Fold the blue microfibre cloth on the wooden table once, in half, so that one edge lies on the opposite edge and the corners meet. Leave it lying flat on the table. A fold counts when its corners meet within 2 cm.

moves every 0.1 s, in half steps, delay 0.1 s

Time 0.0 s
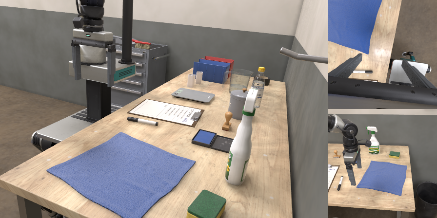C521 R443565468500600500408500539128e423453543

hold
R498502494500496500500
R498506484498490499494
R493512467496480499500
R489518447493468498496
R487524433493458498500
R485528425491452498495
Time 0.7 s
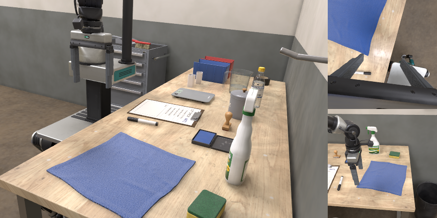C521 R442566464501600498405501531118e422455541

R486530421491450496500
R483530419489448497496
R483530418489448497500
R483530418489448497495
R485530417491448496500
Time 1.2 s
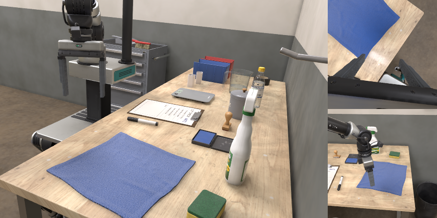C521 R439572449504600493400504497109e419462530

R483530418491448496496
R483530418489450497500
R483532418489450497492
R485538417489450497500
R484548415489448497490
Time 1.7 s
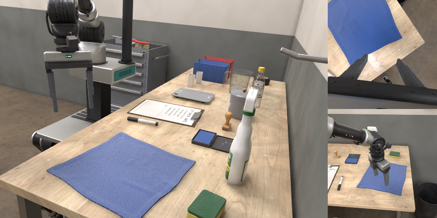C521 R436578432509599489408504462092e413472519

R483558411489448497500
R483568409488448495492
R482572407490450494500
R482574407491450496496
R483566419491458496500
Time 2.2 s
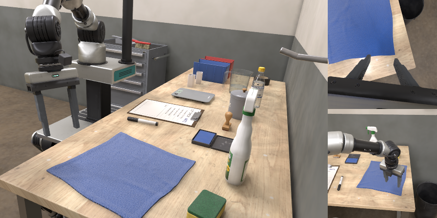C521 R432591413517598487430503429070e406497503

R488554437491466498500
R491534461493478498500
R496518478496488499500
hold
hold
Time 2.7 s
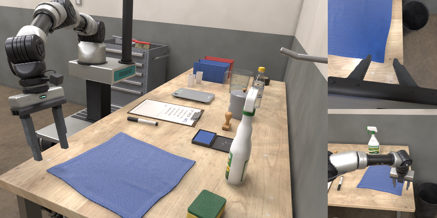C521 R430599403521597487445501417070e406512498

hold
hold
R500522500501500502478
R499546502501500502468
R499566502
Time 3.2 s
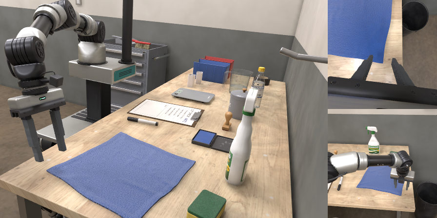C521 R430601403520597487445500416049e407513497

R499568502501500502500
R499558502
R500544500
R501528502
R504512505500500500491
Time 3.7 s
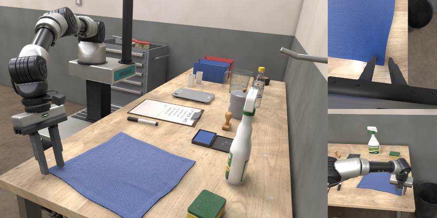C521 R430613403519597488445500416038e407519496

R504504507
R505502509500500500485
R505504509
R505502509500500500490
R507502510
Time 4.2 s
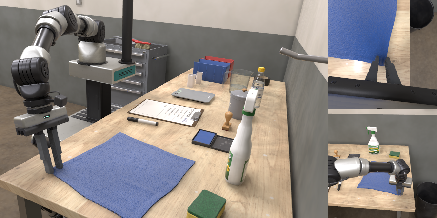C521 R431613404519597488445500416011e407518496

R505502509500500500495
R507502510500500500495
R505504509
R504502507
R504500505
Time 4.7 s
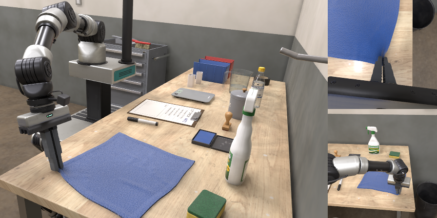C521 R432613406519597487445500416004e406514497

R505492509502500501490
R508478512
R515454523503500503500
R519430532501500504500
R526414547504500505500
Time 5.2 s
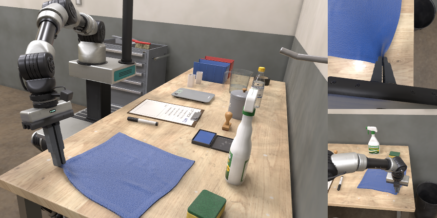C521 R434608409518598488445500416003e407507499

R532408562504500507500
R542406575507500510500
R548408588508500512500
R554412597510500512500
R555422599510500512500
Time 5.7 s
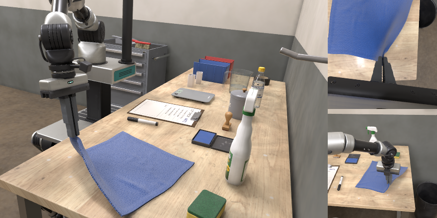C521 R441591422513599491445499416003e410490506

R547438586509500510500
R536456567507500509500
R522474540
hold
hold
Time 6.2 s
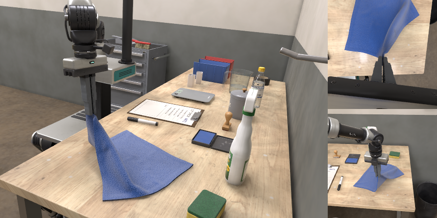C521 R449581436507600495445499416003e416476515

hold
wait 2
R500500500
R501500504
R513504523501504502500
R528510546503508503500
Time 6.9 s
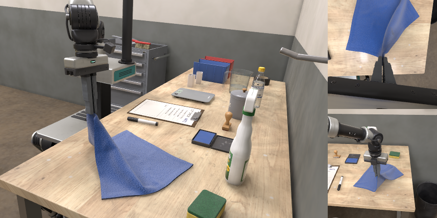C521 R449580436507600495445500416003e417475516

R546520576504512505500
R559530598506514507500
R566546608506516507500
R566562610506516507500
R560580602504514507500
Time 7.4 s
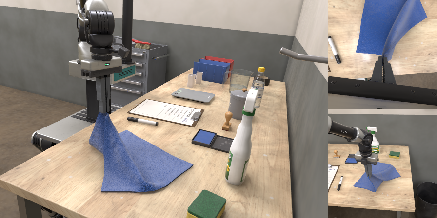C521 R458585450503600497439500421003e422470521

R553592593504512505500
R545598577
R536596561
R524582541
R515560525
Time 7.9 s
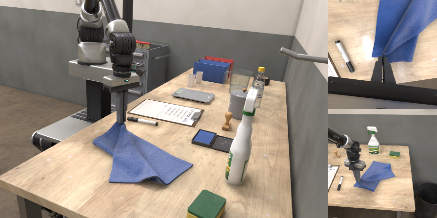C521 R469602468500600500434500425003e432472522

R507536510500502500500
hold
R501508502
hold
hold
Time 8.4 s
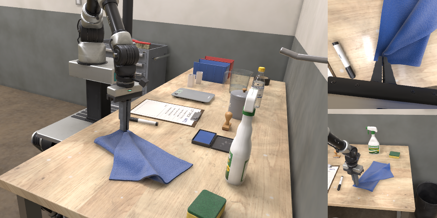C521 R471610471500600500433500426003e435475520

hold
R506498507500500500510
R513498515500500500528
R516494518
R513490517500500500507
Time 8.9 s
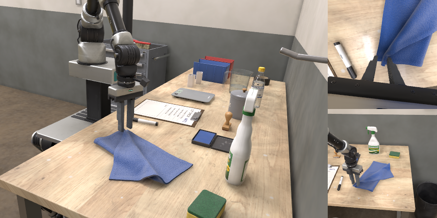C521 R472610472500600500433500426031e436475520

R509470510
R504452501500500500509
R500438471497502497500
R495438437494504493506
R492450398491506490500
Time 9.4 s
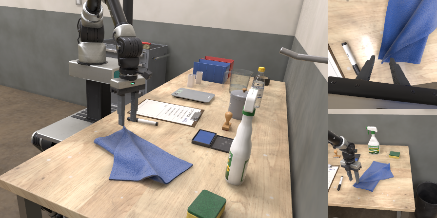C521 R473603472501600499433500426053e435471523

R491464374488508489505
R489480358488508487500
R489490349485508485503
R486500348485508485500
R488504346484510486504
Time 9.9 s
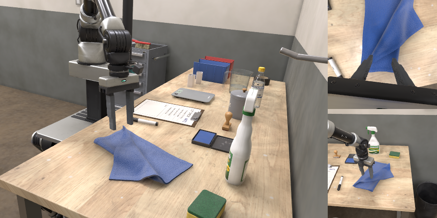C521 R471597446509599491429500430060e430476517

R488508346484510486500
R489510345484510486503
R488510347484510486500
R489510349484510486500
R489508366484508488500
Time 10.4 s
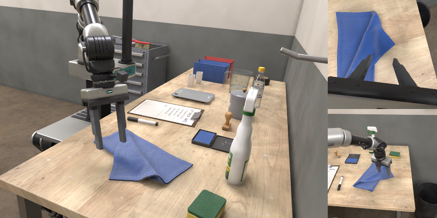C521 R468598416517597481424500434067e426493506

R491508386487506489500
R495506424
R499504461495502495503
R502500485
hold
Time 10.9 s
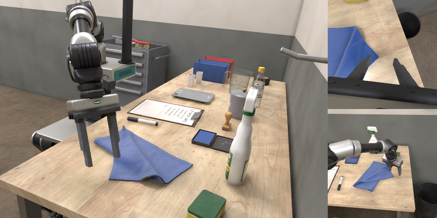C521 R467599398521594474422500437070e426512499

hold
hold
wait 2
R506512500498496499489
R513524503498490499470
R524544506497484497500
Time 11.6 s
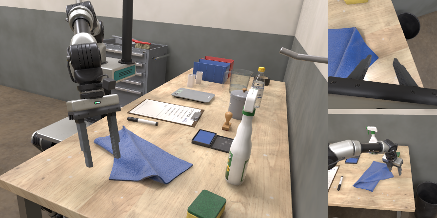C521 R467600398522594473423500436058e426512498

R529558506497478497489
R526560505497480497500
R520556505497486497500
R511542501
R505530503
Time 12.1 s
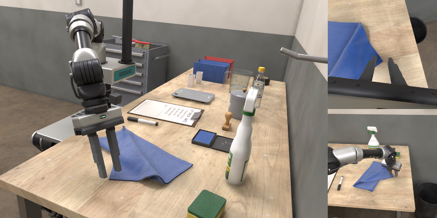C521 R472610399527593475431500428037e426519497

R503518503
R505508505500500500491
R506504507
R508504508500500500488
R507504509
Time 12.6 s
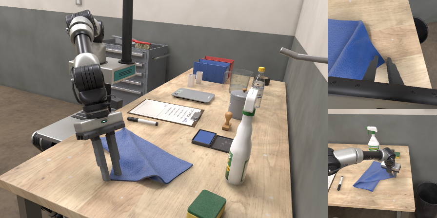C521 R473613399527593474431500427019e426520497

R507504509500500500491
R507504509
R507504509501500502495
R509504510501498502495
R508504508
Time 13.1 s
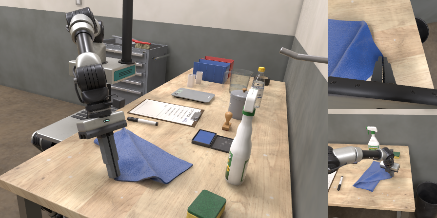C521 R474613401527593474431500427003e426518497

R506502507
R504500505502500499500
R505492505502504499500
R510478506502506501500
R519454507505510503500
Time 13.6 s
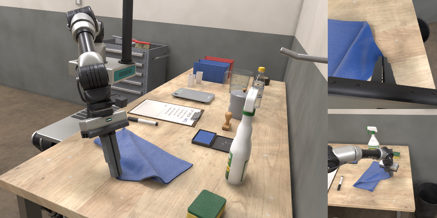C521 R476612402527593475431500428003e427516498

R528430511507514502500
R538412516507520504500
R550408521509526504500
R563406526509534504500
R578412532509542502500
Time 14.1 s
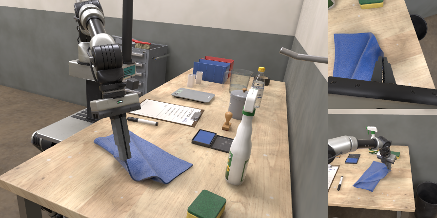C521 R482598405522594476423502437003e433510500

R585424536506546498500
R588438538503546497500
R573458531503540497500
R557472524503530497500
R533486514501518498500
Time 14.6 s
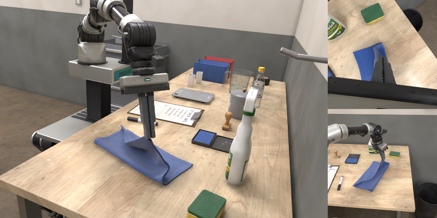C521 R498585411516595474408505462003e445504506

hold
hold
hold
R500500500
hold
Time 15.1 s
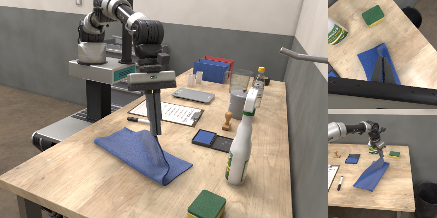C521 R501584412515595473406506467003e448504508

hold
hold
hold
hold
hold
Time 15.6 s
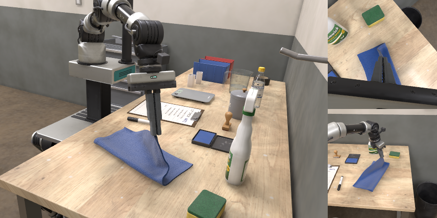C521 R501584412515595473406506467003e448503508

R519506509501508498500
R540514518501514496500
R571532532502524491500
R592550540503530489500
R600572545504532486500
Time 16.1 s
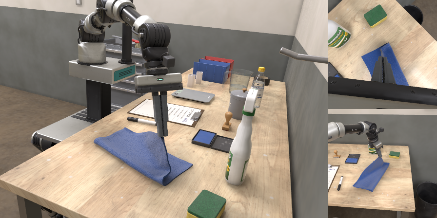C521 R510587416516595472403510477003e453505510

R597588541504528484500
R581600535503520487500
R564602528501512489500
R540586518498506492500
R524562510
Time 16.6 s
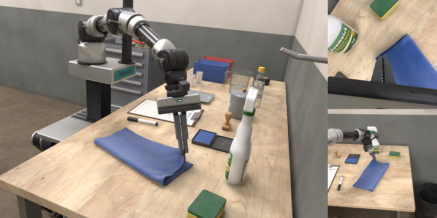C521 R525604423519594472402517491003e460514511

R509534504
hold
hold
hold
hold
R506500500500500500510
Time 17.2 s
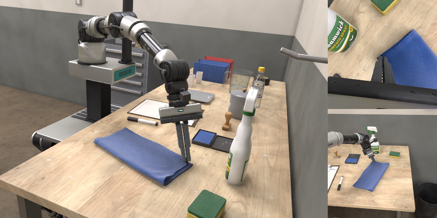C521 R527610423521593471402519491003e462517512

R513500501500500500513
R525502501497500497500
R532502503495500495504
R534496503492500494500
R532486501493500496506
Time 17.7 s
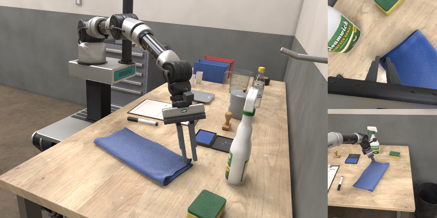C521 R530611424522593469402520491020e463519512

R521470500
R511452503499498498518
R492428508503492503500
R474412518507484509524
R454404528511472516500
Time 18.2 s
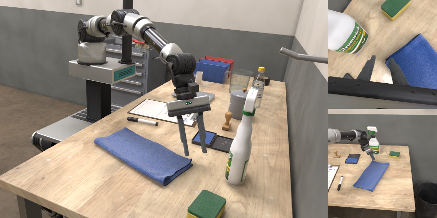C521 R533602424523592468403521489054e464515514

R440404538514464519526
R427408543517460522500
R420410549517456524513
R410416557517456522500
R400420564515456523510
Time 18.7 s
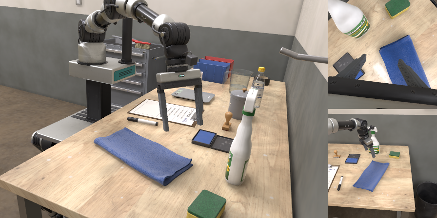C521 R521584432517597482407510466102e457500514

R390424568514456521500
R385426572514454521510
R384428574514454521500
R385428572514456519506
R400436564513462517500
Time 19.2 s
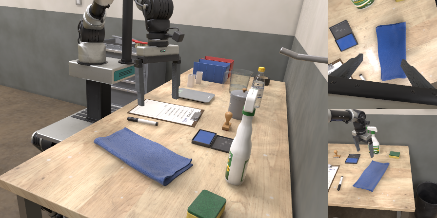C521 R499568446507600494421502439128e445481519

R419450552510470514500
R449470533507480510500
hold
R490494507
hold
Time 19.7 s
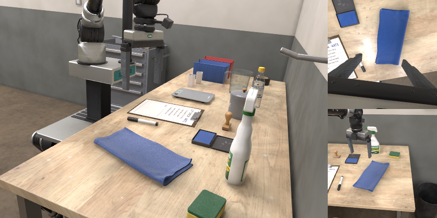C521 R487560454501600499432500427128e438471525

hold
hold
hold
hold
hold
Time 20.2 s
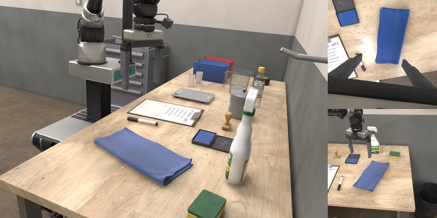C521 R486560454500600500432500427128e438470525

hold
hold
hold
hold
hold
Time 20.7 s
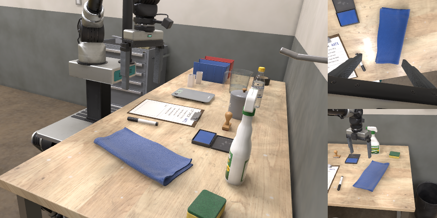C521 R486560454500600500432500427128e438470525

done
